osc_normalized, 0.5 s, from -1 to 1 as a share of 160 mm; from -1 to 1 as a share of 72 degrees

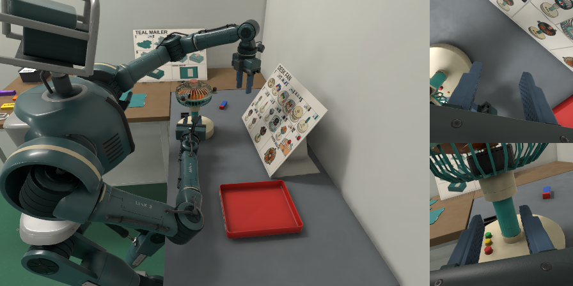R 341 309 101, 11 99 2, 99 -11 -3, 44. L 539 307 231, -1 1 -100, 47 -88 -1, 46. Base. Camera 332 -642 673, 8 80 -59, 100 -10 1

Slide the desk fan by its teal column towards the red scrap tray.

[0.068, 0.314, -0.028, 0.000, 0.000, 0.000, 0.21, 0.000, 0.000, 0.000, 0.000, 0.000, 0.000, 0.16, 0.000, 0.000, 0.000]
